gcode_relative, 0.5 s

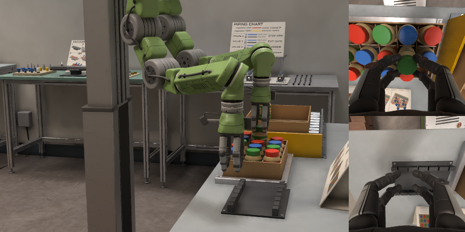R 363 -441 62, 0 -1 -100, 9 100 -1, 24, tips 19 -20 146, 18 20 146, -18 20 146, -18 -20 147. L 434 -9 76, -1 0 -100, 10 99 0, 23, tips 19 19 145, 18 -20 146, -18 -18 145, -18 18 145. Base. Camera 454 -1881 474, -17 97 -19, 99 17 -1

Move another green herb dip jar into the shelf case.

T1 G91 G1 X0.0 Y0.0 Z0.0 A0.0 B0.0 C0.0 S24.2
T2 G91 G1 X0.2 Y-0.8 Z-36.3 A0.0 B0.0 C0.0 S8.3
T2 M100 (index) 1.0 0.0 -0.1
T2 M100 (middle) 1.0 0.0 1.0
T2 M100 (ring) 1.0 0.0 0.0
